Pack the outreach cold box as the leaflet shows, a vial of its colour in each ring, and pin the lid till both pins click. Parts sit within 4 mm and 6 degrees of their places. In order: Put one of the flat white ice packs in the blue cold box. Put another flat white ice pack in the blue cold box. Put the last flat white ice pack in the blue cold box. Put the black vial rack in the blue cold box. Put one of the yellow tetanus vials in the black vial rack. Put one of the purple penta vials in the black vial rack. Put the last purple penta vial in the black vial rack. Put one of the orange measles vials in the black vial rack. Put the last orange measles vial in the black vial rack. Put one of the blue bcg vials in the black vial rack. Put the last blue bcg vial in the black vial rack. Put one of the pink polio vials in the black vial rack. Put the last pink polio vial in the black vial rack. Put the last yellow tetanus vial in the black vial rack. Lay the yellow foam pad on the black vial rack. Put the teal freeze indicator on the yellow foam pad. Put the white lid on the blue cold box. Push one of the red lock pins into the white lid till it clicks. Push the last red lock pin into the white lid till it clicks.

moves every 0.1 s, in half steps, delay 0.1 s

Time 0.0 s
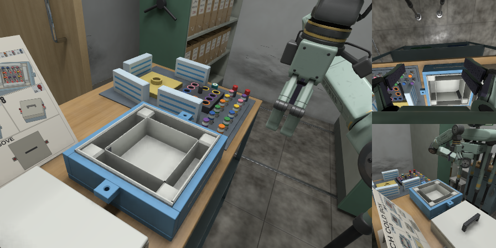C536 R559556343500600500446500416120e601538411

hold
B503498501
B512494502
B525488505
B537483507
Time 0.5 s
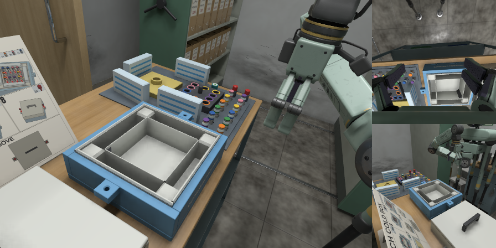C536 R556555347500600500447500415120e597538415

B546478509
B553475510
B557473511
B557473511
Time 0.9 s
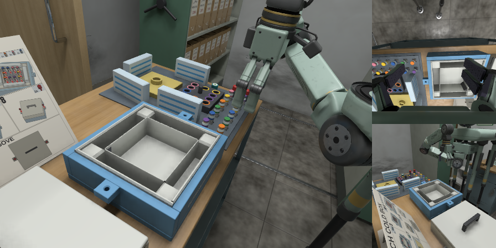C536 R543556362500600500449500414120e585538428

B554474511
B549476510
B542479508
B532484506
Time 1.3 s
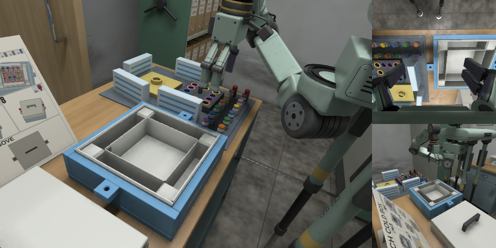C536 R528556380500600500452500412120e567538447

B520491504
hold
hold
hold
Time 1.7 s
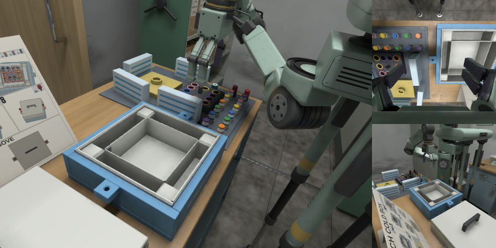C536 R522556385500600500453500412120e559538455

hold
hold
hold
hold
R488496517500502500460e514496502
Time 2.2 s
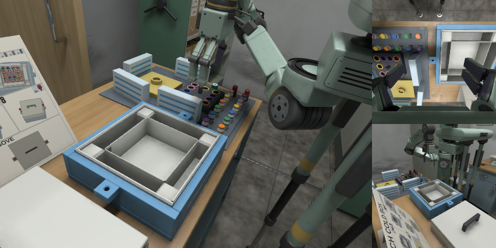C536 R523556385500600500453500412120e560538455

R476494537500506500460e536488505
R461502565500518500460e574474506
R448512589500532500460e603452498
R439520603500542500460e590454492
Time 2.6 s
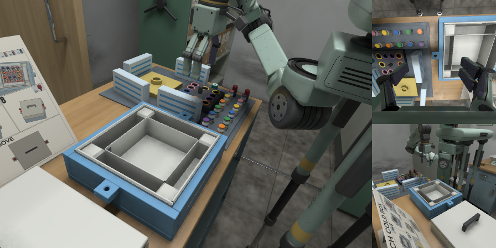C536 R518555392500600500447500415106e568535456

R436522608501548502460e549482496
R436524606501550502460e518502501
R436524608501552502468e504502501
R437522610501556502500
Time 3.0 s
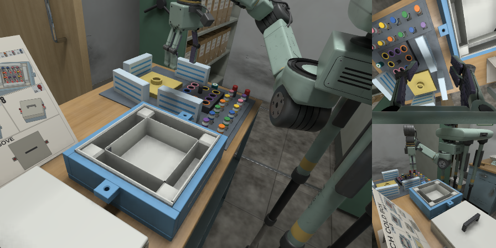C536 R505560415501600499422500437070e580530455

R438522607502558501500
R434526607504560501500
R434526605504558501500
R434526607503558503500
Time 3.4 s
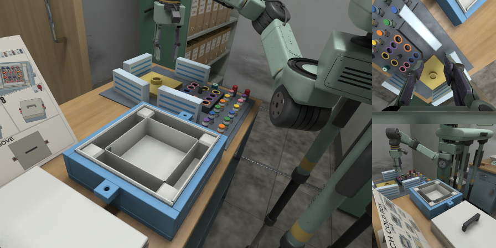C536 R490566441501600499402501480047e574531455

R434526607501556502500
R434526607501554502500
R432526605504550501500
R432528605504546501500
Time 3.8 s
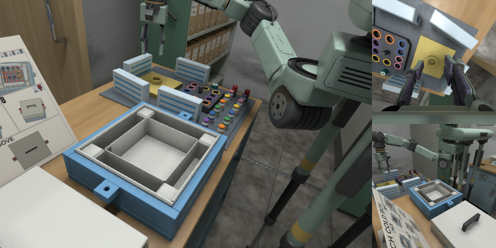C536 R478570461501600499401501516047e565532454

R434532601504542501500
R445536586503530503500
R453542571503520503500
R469540547
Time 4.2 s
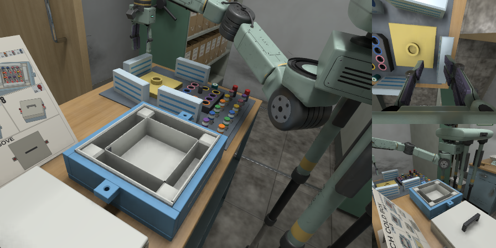C536 R465578485500600499411501545047e543539449

R482536524
R491524508502500501500
R496514501
R498506499
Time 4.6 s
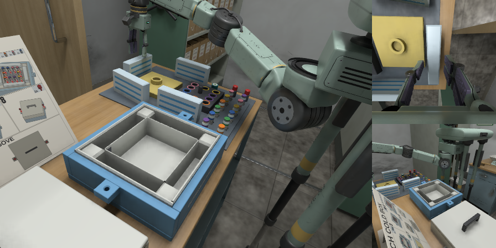C536 R462584490500600500412500548047e539542448

hold
hold
hold
R501506498
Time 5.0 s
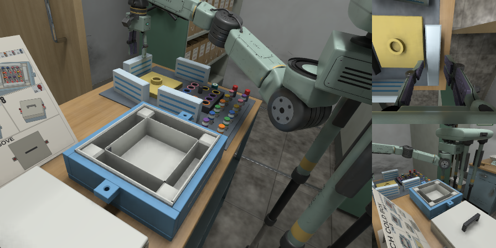C536 R462585490500600500412500548047e540542448

R501516498
R502524499
R502524501500500500479
R500518500
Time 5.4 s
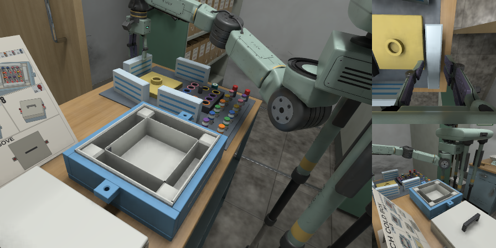C536 R462588489500600500412500548047e541543449

hold
hold
R500500500
hold
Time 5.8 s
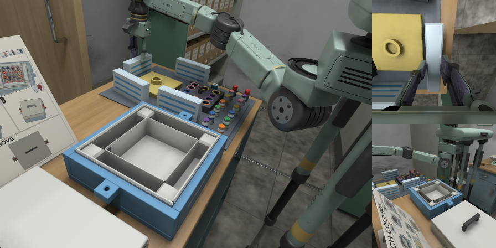C536 R462590489500600500412500547033e542544450

hold
R500476500500500500490
R501448496
R509412478500498500500
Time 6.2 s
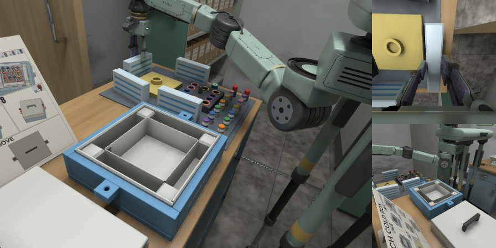C536 R462587489500600500412500548033e541544450

R518392455502492501500
R531402426502478501500
R540428403500466500500
R547450387498456499500
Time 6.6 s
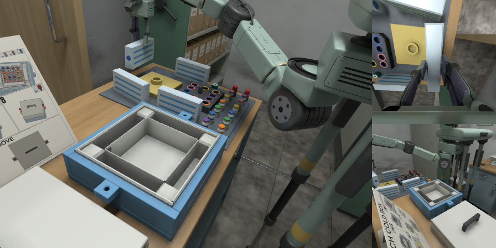C536 R466568477500600501407499537033e547534449

R550464379496450499500
R552472378496446499500
R553474374498440499500
R553480376499438498500
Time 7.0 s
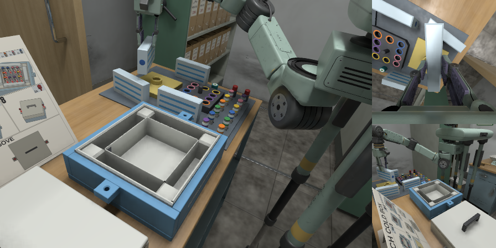C536 R477561452499600501400499500033e562528451

R553486376499438498500
R553490374498436499500
R553492374498436499500e510502503
R551496375497438497500e494500498
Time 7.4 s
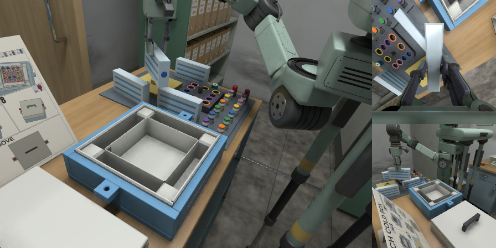C536 R488558425499600501411500455033e569527453

R549502375499440498500
R549508375498444499500
R548510379498452499500
R545516386498460499500
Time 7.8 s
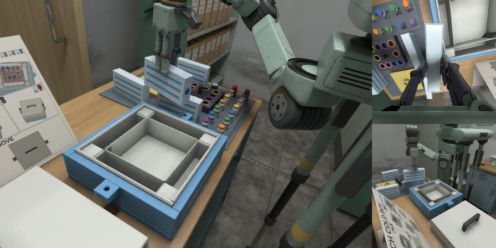C536 R498560398499600501437500422033e566527452

R537520405498470499500
R530522430e476494490
R519520458498494499500e487494494
R508514480e494500498
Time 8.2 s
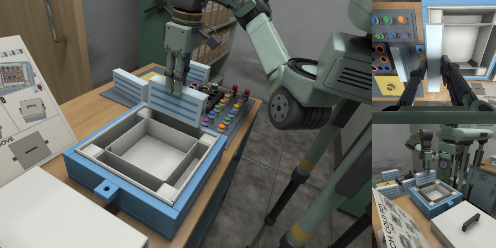C536 R506564380499600501452501412033e559526450

R502508492498500499500e498504501
R501502498e500500500
hold
R500498500
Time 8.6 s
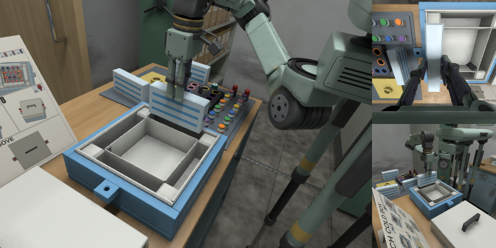C536 R506566379500600500452500412033e558526450

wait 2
R500498500499500502500
R500504500501500504500
R502520501504500507500
R505532497506500508500
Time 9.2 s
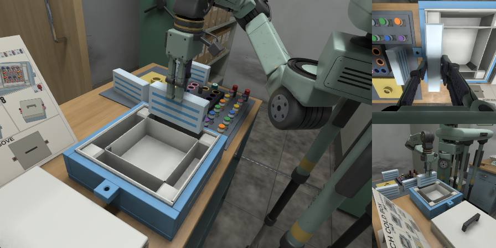C536 R506567379498600500452499412033e558527450

R509526497
R510512495
R504512499499500498500
R498522501497500495500
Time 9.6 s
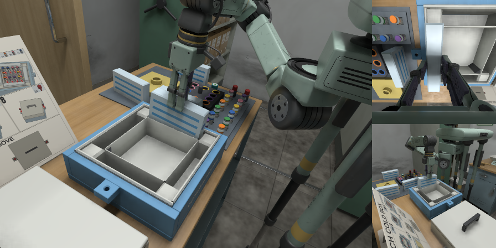C536 R508573378495600503453500412033e559528451

R495536503494500492500
R493544502496500493500
R495544503497500495500
R498536501
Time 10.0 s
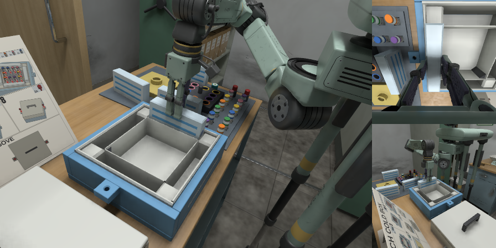C536 R507580379499600501453500412033e558532452

R499522502
R500510500500500500514
R500502500500500500508
hold
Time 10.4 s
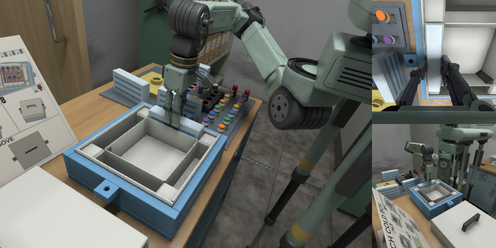C536 R506586379500600500453500412035e557535453

hold
hold
hold
R500478500e506484495
R500454506
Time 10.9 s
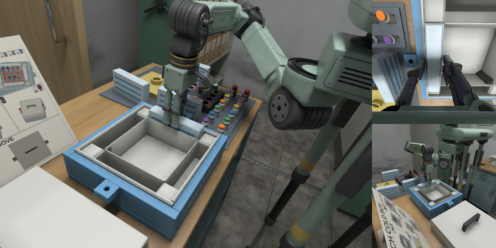C536 R506586379500600500453500412041e557535453

R501438530
R500436561500500500506
R504462591
R506496611501498498500e582526525
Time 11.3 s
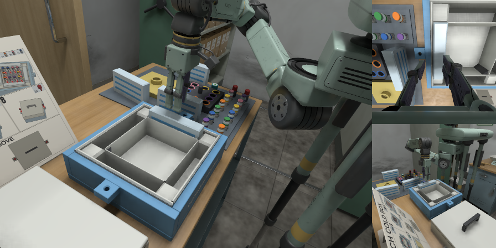C536 R506573388499600500453499412043e566535455

R507520615e593518518
R507528613e591508509
R505534594e574504504
R504536575e553512504
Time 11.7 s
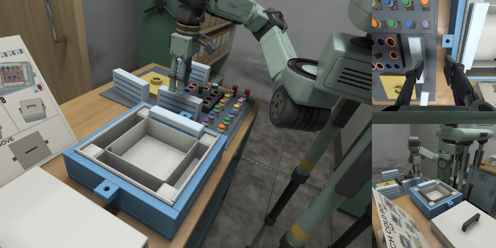C536 R508576409500600499453499411047e581537457

R502532547502498501500e528518504
R500528527
R501520511
R501512502
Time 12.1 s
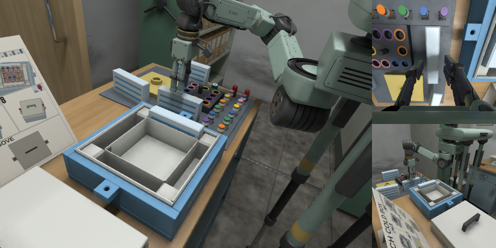C536 R509583420500600500454500411047e589541458

R500506500
hold
R500500500
hold
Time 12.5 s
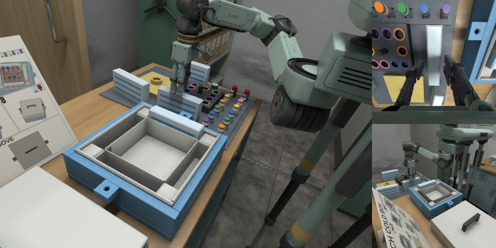C536 R509585420500600500454500411047e589541458

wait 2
R500506500
R500516500
R500524500
R501524498500500500479
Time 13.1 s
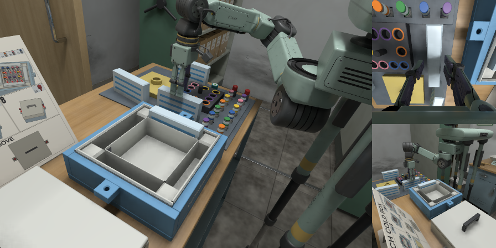C536 R509587420500600500454500411047e589542459

R501518498
R500508500
hold
hold
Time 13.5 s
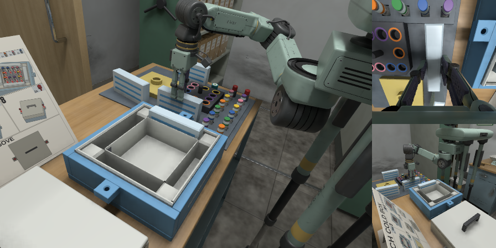C536 R509590420500600500454500411033e589544459

hold
R500496500
R498478499500500500490
R498454493
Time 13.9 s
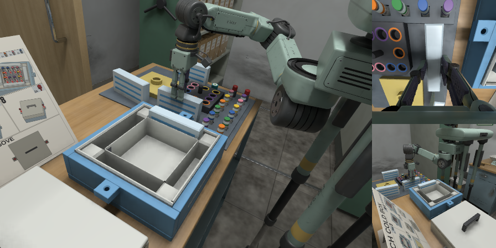C536 R509590420500600500454500411033e589544459

R491426474
R487406454
R479404431e449430476
R476418415e440428469
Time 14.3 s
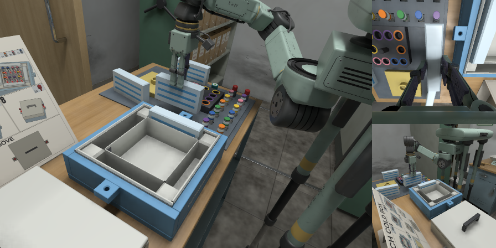C536 R507573413500600500454500411033e584536457

R471434403e431434464
R470444394e414454465
R468458392498502499500e401476468
R466466387e386492463
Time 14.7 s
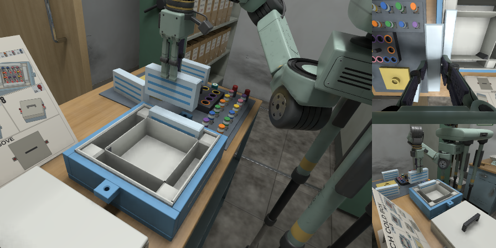C536 R500560392500600500454500411033e569522450

R463474382e381494453
R462482379499500502500e383496443
R463494382e392498436
R463506380e393506427
